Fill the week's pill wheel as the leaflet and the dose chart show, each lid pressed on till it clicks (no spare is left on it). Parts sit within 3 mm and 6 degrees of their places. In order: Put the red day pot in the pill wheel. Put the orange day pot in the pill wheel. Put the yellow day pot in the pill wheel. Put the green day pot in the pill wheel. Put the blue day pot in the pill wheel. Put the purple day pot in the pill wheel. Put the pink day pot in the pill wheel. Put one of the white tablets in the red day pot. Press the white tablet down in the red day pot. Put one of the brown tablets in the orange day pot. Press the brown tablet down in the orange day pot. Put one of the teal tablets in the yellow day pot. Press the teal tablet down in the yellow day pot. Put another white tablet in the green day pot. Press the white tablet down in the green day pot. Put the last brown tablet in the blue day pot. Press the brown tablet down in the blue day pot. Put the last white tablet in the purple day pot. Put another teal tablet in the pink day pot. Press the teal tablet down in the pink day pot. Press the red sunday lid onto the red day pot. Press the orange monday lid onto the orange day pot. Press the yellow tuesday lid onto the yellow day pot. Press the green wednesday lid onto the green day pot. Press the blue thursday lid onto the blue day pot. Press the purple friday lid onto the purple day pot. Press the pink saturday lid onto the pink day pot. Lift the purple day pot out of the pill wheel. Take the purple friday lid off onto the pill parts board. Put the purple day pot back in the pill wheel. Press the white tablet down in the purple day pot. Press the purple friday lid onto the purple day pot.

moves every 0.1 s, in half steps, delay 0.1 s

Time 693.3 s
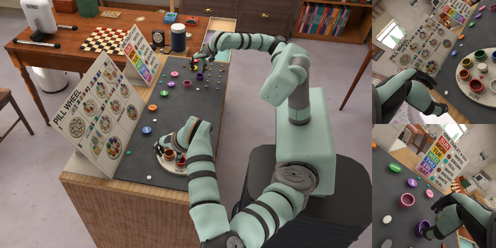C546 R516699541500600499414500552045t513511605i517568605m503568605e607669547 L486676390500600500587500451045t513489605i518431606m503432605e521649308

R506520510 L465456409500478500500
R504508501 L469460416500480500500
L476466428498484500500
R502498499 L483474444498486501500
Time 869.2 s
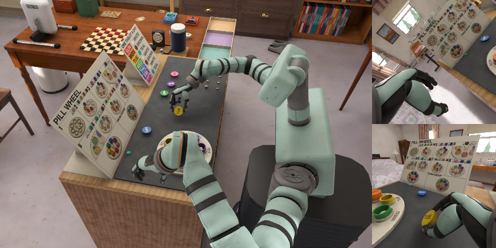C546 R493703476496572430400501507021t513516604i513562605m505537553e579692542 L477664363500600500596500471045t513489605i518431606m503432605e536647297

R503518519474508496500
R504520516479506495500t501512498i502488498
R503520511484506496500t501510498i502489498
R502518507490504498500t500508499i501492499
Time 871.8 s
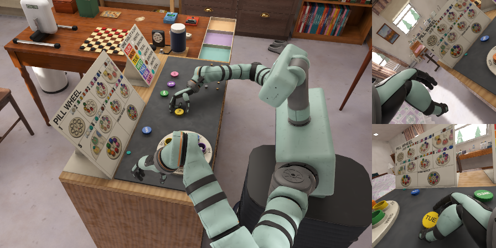C546 R493710481493553415401509513036t512506605i512573605m505537562e587701541 L477664363500600500596500471045t513489605i518431606m503432605e536647297

hold
R503492503
R503486505
R503480503502500500500
R502478500506500499500
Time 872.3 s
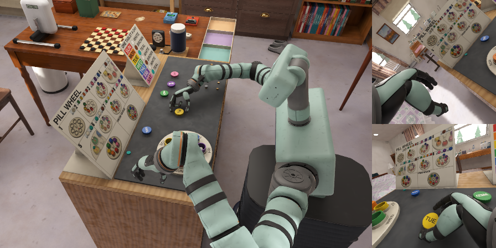C546 R493709482493553415401509514036t512506605i512573605m505537562e587700542 L477664363500600500596500471045t513489605i518431606m503432605e536647297

R500474498511500499500
R501472496515502499500
R503474497521502499500
R503476497526502496500
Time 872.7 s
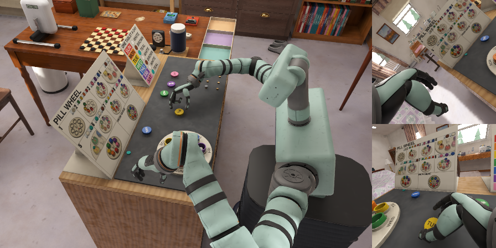C546 R493704481493561421402508515036t512506605i512573605m505537562e585694543 L477664363500600500596500471045t513489605i518431606m503432605e536647297

R501480496530504495500
R501484496532504496500
R501490494532502496500
R501492494532502496500
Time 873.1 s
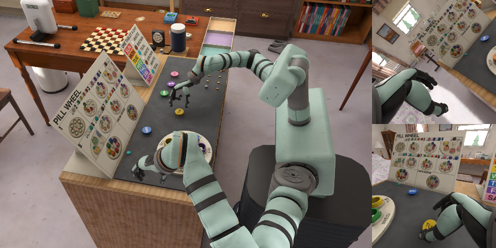C546 R493701481494577437402508519036t513506605i512573605m505537562e580685544 L477664363500600500596500471045t513489605i518431606m503432605e536647297

R501494494534504496500
R501494494534504496500
R501494494532502496500
R501494494532502496500
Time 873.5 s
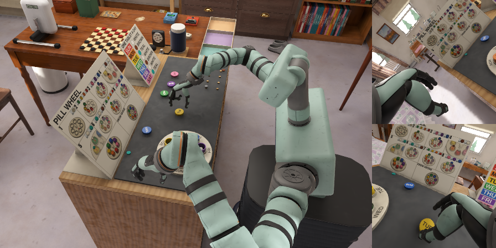C546 R493701481495591458403506523036t513506605i512573605m505537562e573679542 L477664363500600500596500471045t513489605i518431606m503432605e536647297

R501494494534504496500
R501496494534504496500
R501496494530502495500
R501496494528502496500
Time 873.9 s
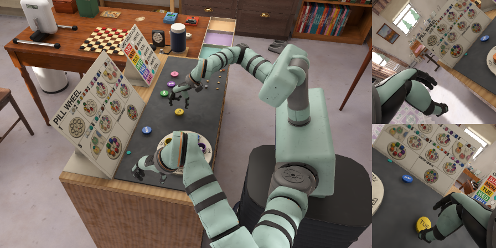C546 R493702480498598482404503527036t513506605i512573605m505537562e565674539 L477664363500600500596500471045t513489605i518431606m503432605e536647297

R501498496523502497500
R503498497517502496500
R502498499511502497500
R502498500508500500500
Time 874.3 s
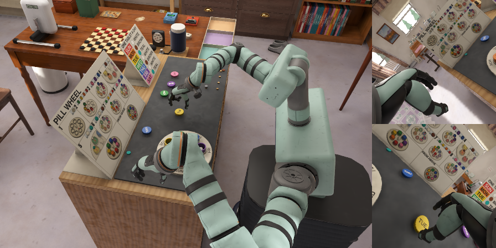C546 R493702480500600498404501529036t513506605i512573605m505537562e558670535 L477664363500600500596500471045t513489605i518431606m503432605e536647297

R502496500504500501500
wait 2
R502498499
hold
Rt500498500i501502500m500500504
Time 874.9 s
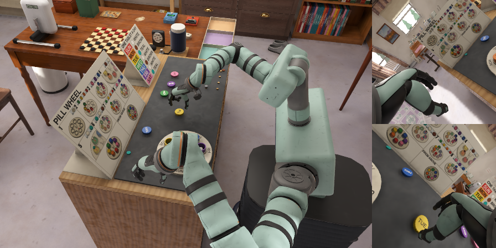C546 R493702480500600500404500529036t513506605i512573605m505537562e557670534 L477664363500600500596500471045t513489605i518431606m503432605e536647297

Rt500493500i502508500m499502518
Rt500488500i504512500m498519536
Rt500486499i505513499m498546538
Rt500489498i504509498m499546525
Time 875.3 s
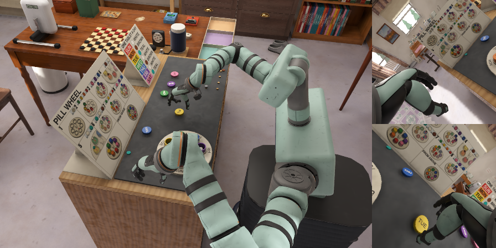C546 R493702480500600500404500529053t512497605i515583606m504543589e557670534 L477664363500600500596500471045t513489605i518431606m503432605e536647297

Ri502504499m500537509
Rm500518500
Rm500508500
hold
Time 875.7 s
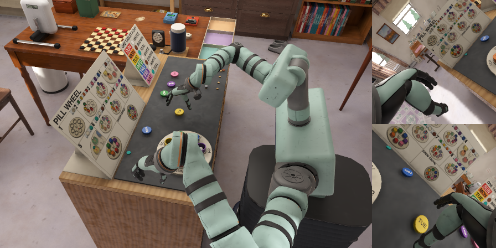C546 R493702480500600500404500529081t512489603i518588605m503588605e557670534 L477664363500600500596500471045t513489605i518431606m503432605e536647297

hold
R502496500t500508502i500497501m500497500
Rt500514502i500492501m500491500
R502494500t500516501i500488501m500488500
Rt500512500i500488500m500488500
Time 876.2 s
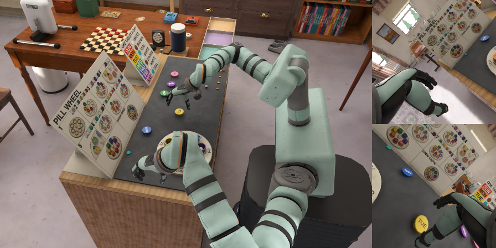C546 R493702480500600500404500529073t512498605i518583606m503584605e557670534 L477664363500600500596500471045t513489605i518431606m503432605e536647297

R502494500t500509500i500490500m500488500
Rt500504500i500496500m500494500
R504498501t500504500i500496500m500495500
R504502501t500502500i500496500m500496500
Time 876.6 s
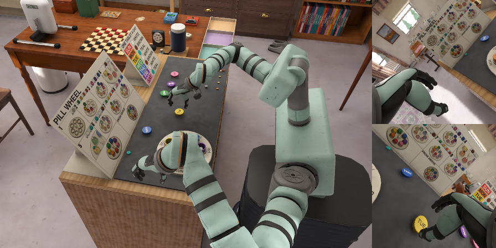C546 R493701480500600500404500529051t512509605i518572606m503572605e557670534 L477664363500600500596500471045t513489605i518431606m503432605e536647297

R502508499t500499500i500501500m500499500
R502512499t501508499i500496499m500497499
R502512500t500501500i500498500m500499500
R502510500t500507500i500494500m500497500
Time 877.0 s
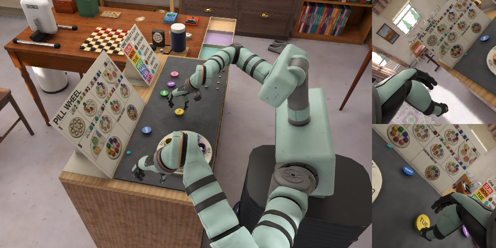C546 R493704480500600500404500529045t513512604i518569605m503569605e557671534 L477664363500600500596500471045t513489605i518431606m503432605e536647297

R502508500t500497500i500500501m500500501
Ri500501500
Rm500501500
hold
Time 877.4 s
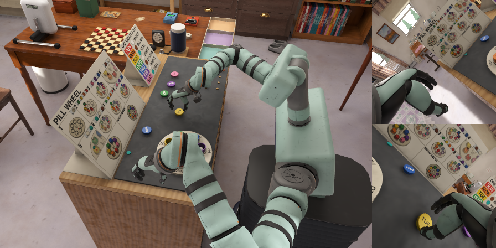C546 R493705480500600500404500529045t513511604i518568606m503568606e557672534 L477664363500600500596500471045t513489605i518431606m503432605e536647297

hold
R504512501
R506524501t500503500i500497500m500497500
R504522501t500506500i500495500m500495500
R502516500m500495500
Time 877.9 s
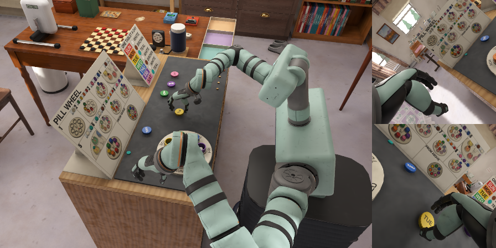C546 R493708480500600500404500529045t513510604i518568605m503568605e558674535 L477664363500600500596500471045t513489605i518431606m503432605e536647297

Rt500505500i500495500m500495500
Rt500504500m500498500
Rt501519496i500487497m500494498
Rt503533488i499479493m500489496
